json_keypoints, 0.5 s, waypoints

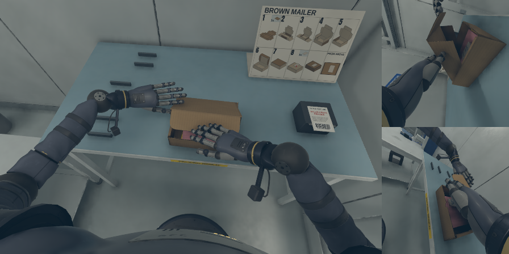R 354 -47 930, 12 21 -97, 46 85 24, 30, tips 55 104 74, 26 144 96, 4 153 102, -17 145 96, -40 122 85. L 566 172 910, 63 -34 -69, 7 92 -39, 30, tips 56 -104 74, 26 -144 97, 4 -154 102, -17 -145 98, -40 -123 85. Base. Head 7 58. Camera 118 8 1475, 52 6 -85, 12 -99 0
{"right": {"points": [340.1, -72.4, 1046.0, 343.0, -67.9, 923.5, 366.0, -25.6, 935.7], "thumb": [55.4, 103.8, 74.0], "index": [26.5, 143.7, 96.5], "middle": [4.3, 153.2, 102.1], "ring": [-17.0, 145.3, 96.2], "little": [-39.8, 122.4, 85.2]}, "left": {"points": [489.8, 213.1, 992.6, 567.8, 195.0, 899.7, 564.1, 148.8, 919.4], "thumb": [55.8, -103.5, 74.3], "index": [26.1, -144.1, 96.6], "middle": [4.4, -153.8, 101.6], "ring": [-17.5, -144.8, 97.8], "little": [-39.6, -123.1, 85.3]}, "base": [0.0, 0.0, 0.000], "head": [0.119, 1.018]}

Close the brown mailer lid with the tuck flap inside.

{"right": {"points": [360.7, -75.0, 1011.0, 363.5, -70.5, 888.6, 386.4, -28.2, 900.7], "thumb": [55.1, 104.2, 74.0], "index": [26.4, 143.7, 96.5], "middle": [4.0, 153.9, 101.6], "ring": [-17.6, 144.5, 97.2], "little": [-39.9, 122.8, 85.5]}, "left": {"points": [487.7, 212.7, 990.6, 565.7, 194.1, 898.1, 562.2, 149.2, 917.0], "thumb": [55.7, -103.6, 74.2], "index": [27.5, -144.0, 95.7], "middle": [4.4, -153.6, 101.7], "ring": [-18.1, -145.3, 97.3], "little": [-39.8, -124.0, 84.0]}, "base": [0.0, 0.0, -0.001]}
